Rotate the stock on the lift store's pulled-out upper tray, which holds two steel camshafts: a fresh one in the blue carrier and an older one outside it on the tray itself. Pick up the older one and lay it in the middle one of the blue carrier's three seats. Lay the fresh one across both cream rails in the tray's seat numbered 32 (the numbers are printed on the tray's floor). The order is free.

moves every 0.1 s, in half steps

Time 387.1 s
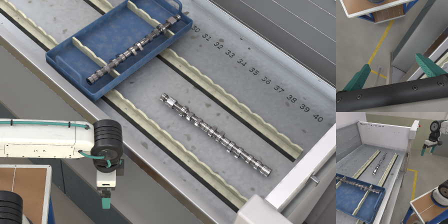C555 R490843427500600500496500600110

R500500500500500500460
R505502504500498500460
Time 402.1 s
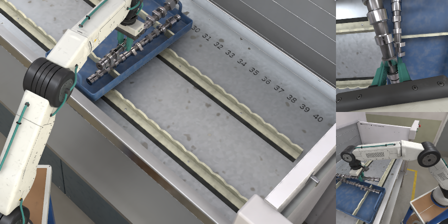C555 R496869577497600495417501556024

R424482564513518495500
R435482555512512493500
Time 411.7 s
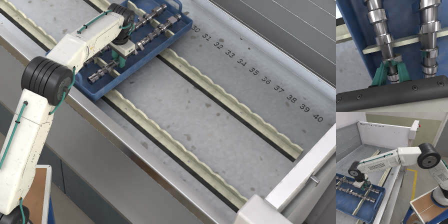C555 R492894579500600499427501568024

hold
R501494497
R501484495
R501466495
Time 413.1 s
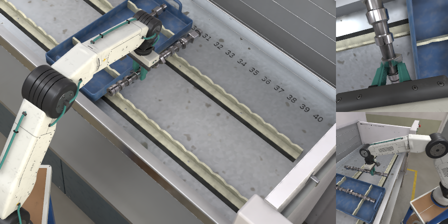C555 R512877550496600495427500568024

R532508453
R518512475
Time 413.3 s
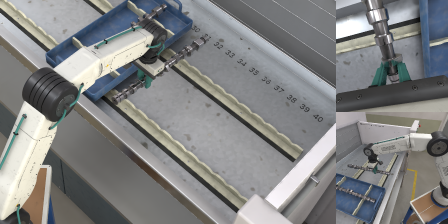C555 R515880544496600495427500569024

R508508490
R504498500
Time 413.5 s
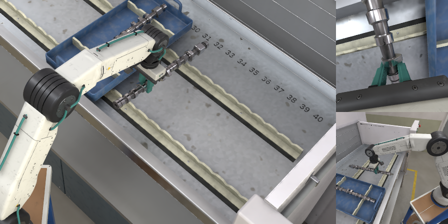C555 R516883543496600495427501569024

hold
hold
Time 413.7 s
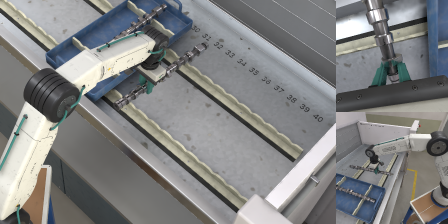C555 R516883543496600495427501568024

hold
R502486503513500487500
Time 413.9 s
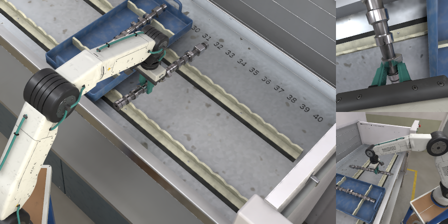C555 R516883543496600495427501568024

R502486503515500486500
R500488504
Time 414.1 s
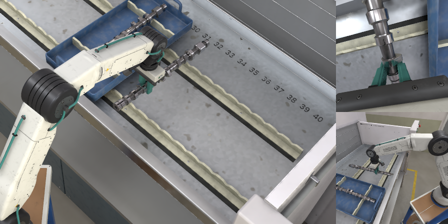C555 R516883543498600498427500569024

R499498505
R499516505511498491500
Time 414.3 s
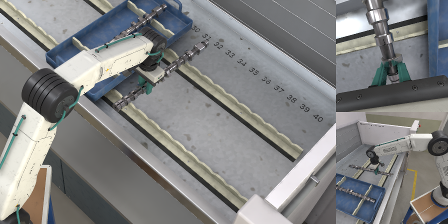C555 R516885543498600498427500568024

R499532503
R499538503510500489500
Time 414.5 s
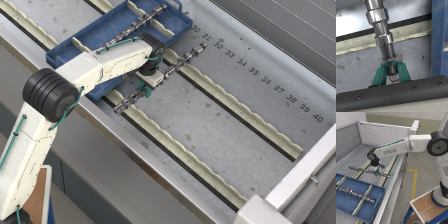C555 R516891543499600499426500568024

R500538504
R501530506
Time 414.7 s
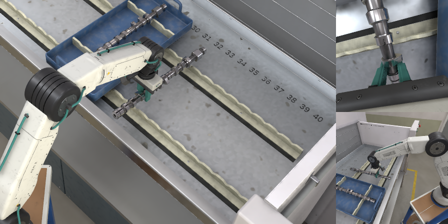C555 R516897544499600498427500568024

R504522502
R503514501
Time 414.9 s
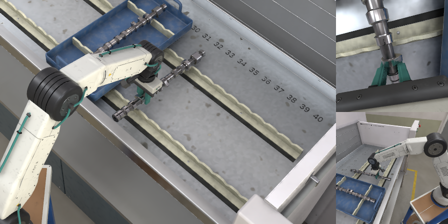C555 R516901544499600499426500568024

R501510502
R497508502
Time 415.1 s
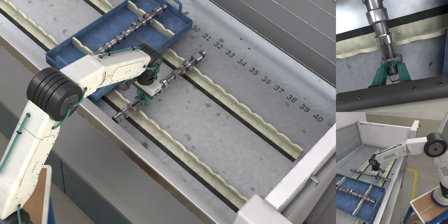C555 R516902544501600500427500568024

R497510499
R497506499
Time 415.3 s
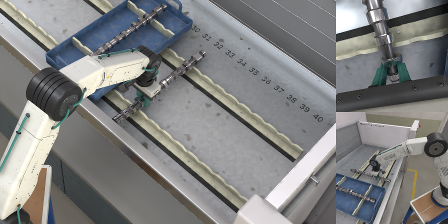C555 R516904544502600502427500569024

R497502499
R497514499494498506532
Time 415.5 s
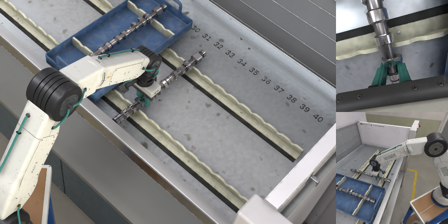C555 R516904544502600501427500568024

hold
hold
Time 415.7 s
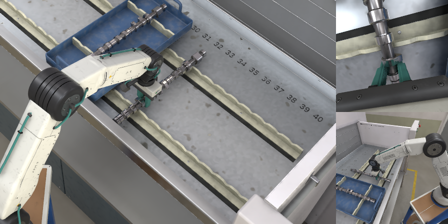C555 R516904544500600500427500568036

hold
hold
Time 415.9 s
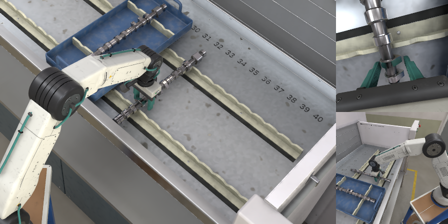C555 R516906544500600500426500568056

hold
R499502498
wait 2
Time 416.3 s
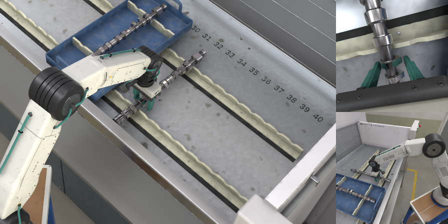C555 R515906544500600499426500568056

hold
R499486498
R499468498
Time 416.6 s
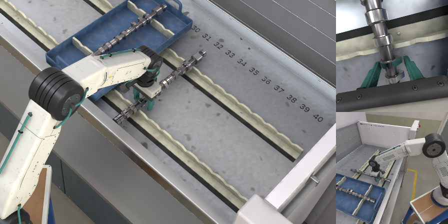C555 R515905544500600499426500568056

R500442500
R498422501
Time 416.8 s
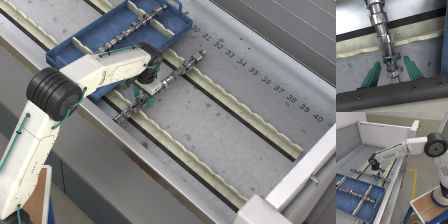C555 R515899544500600499426500568056

R490408492
R481410479
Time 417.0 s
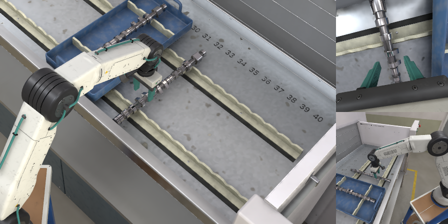C555 R515889543500600500426500568056

R467422459
R458442448
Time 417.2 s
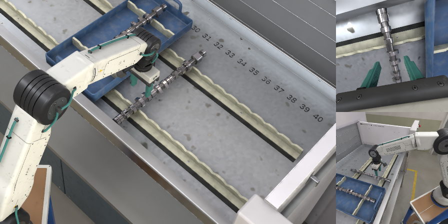C555 R511880539500600500426500568056

R466462455
R480480470
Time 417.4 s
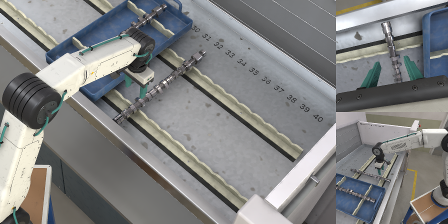C555 R508876535500600500426500568056

R492492486
hold
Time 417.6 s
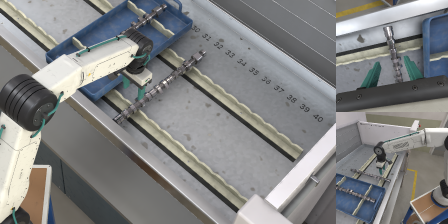C555 R506874532500600500426500568056

hold
hold
hold
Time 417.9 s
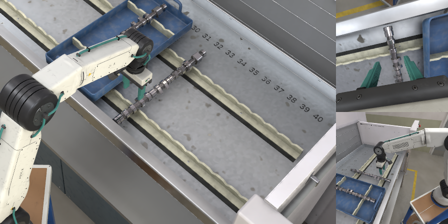C555 R506874532500600499426500568056

R498498501
hold
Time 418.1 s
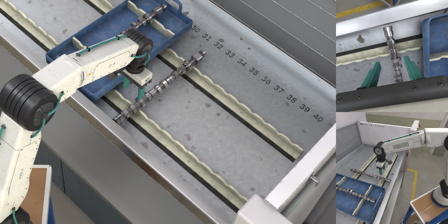C555 R506874532500600499426500568056

hold
hold
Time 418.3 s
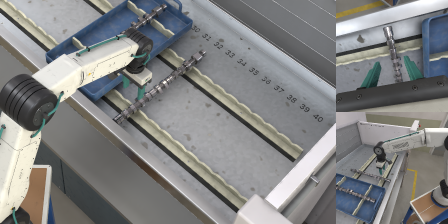C555 R506874532500600499426500568056

hold
hold
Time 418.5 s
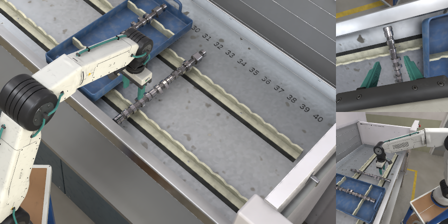C555 R506874532500600499426500568056

hold
hold
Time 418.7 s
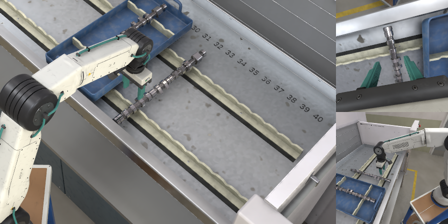C555 R506874532500600499426500568056

hold
hold
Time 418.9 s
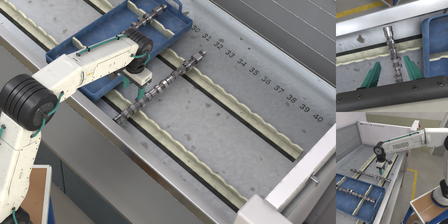C555 R506874532500600499426500568056

done
